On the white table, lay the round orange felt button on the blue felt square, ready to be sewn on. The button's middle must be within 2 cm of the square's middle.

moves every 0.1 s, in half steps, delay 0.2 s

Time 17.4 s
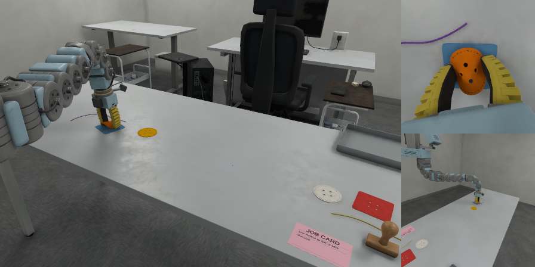C528 R412627502504600507586500449050e409555440

hold
hold
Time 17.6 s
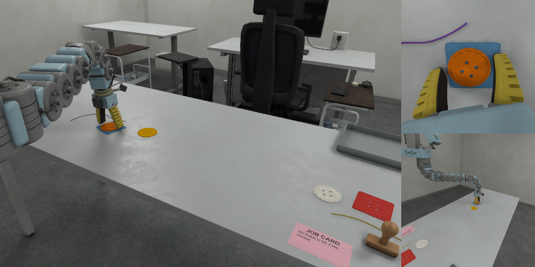C528 R412628502504600507586500449078e409555440

R500494500
R500484500
R500464500
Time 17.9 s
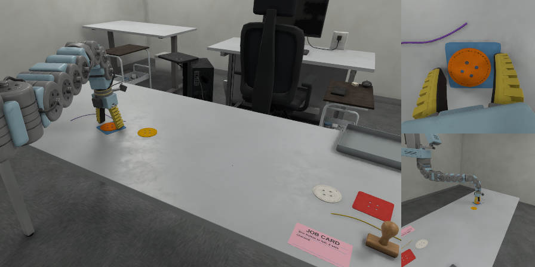C528 R412628502504600507586500449078e409555440

R499442497
R499428494
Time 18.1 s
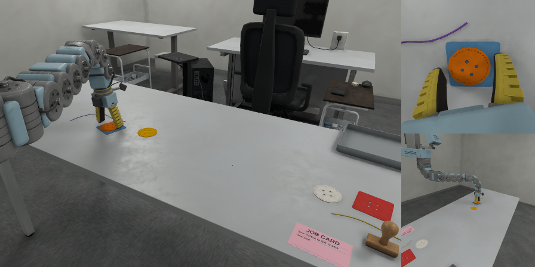C528 R412627501504600507586500449078e409554440

R498424492
R497430493e504444498
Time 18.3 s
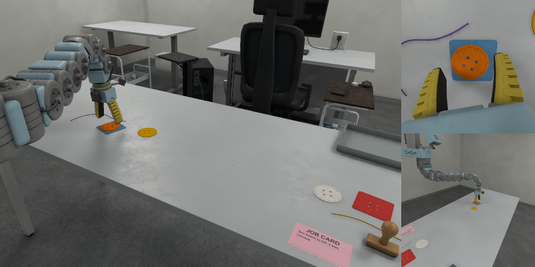C528 R411619501504600508586500449078e410551439

R498446496
R500464496
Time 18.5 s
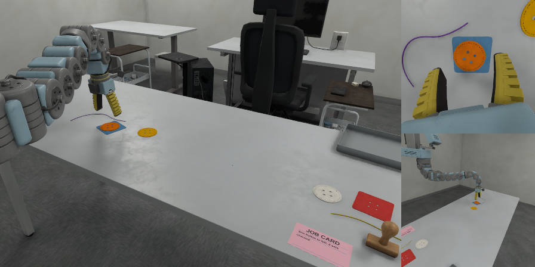C528 R411611501505600508586500449078e410548438

hold
Re503466499
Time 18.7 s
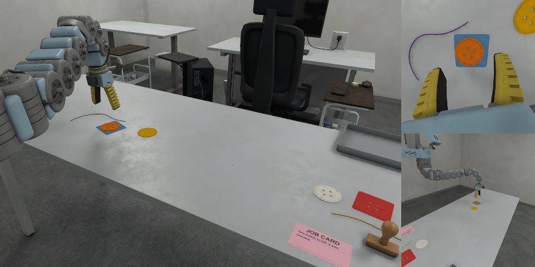C528 R411606500505600508586500449078e410542438

hold
hold
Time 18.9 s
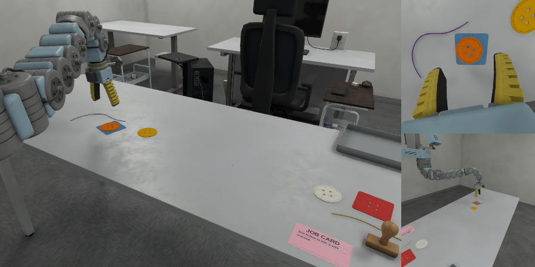C528 R411602500504600508586500449078e410541438

hold
hold
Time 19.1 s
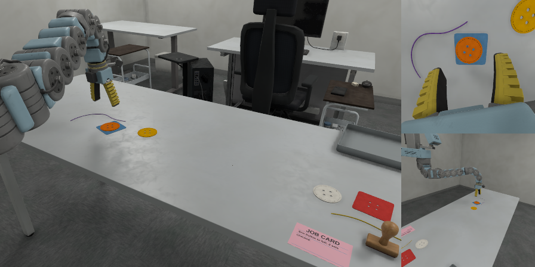C528 R411603500505600507586500449078e411537438

R502498501
R502496501
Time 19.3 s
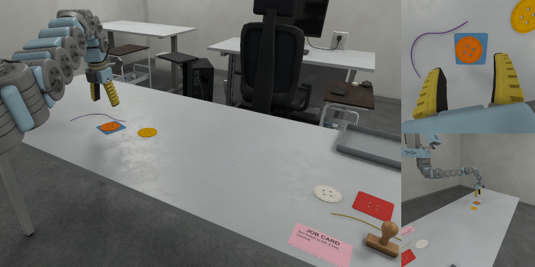C528 R411603500504600507586500449078e411537438

hold
hold
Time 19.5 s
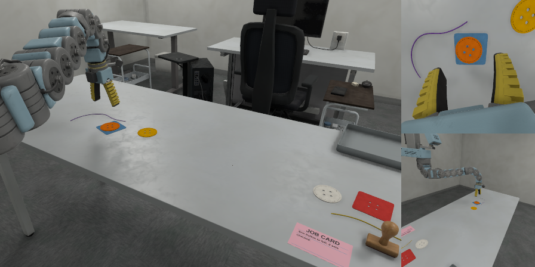C528 R411603500504600507586500449078e411537438

hold
hold
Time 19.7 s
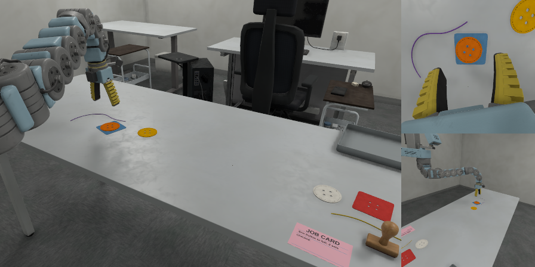C528 R411602500504600507586500449078e411537438

hold
hold
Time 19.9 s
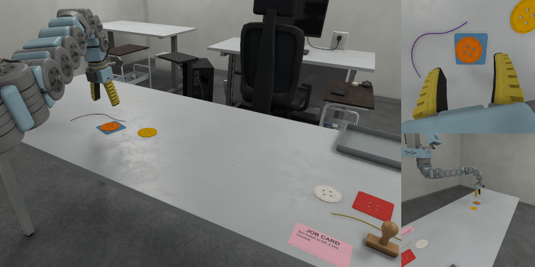C528 R411602500504600507586500449078e411537438

hold
hold
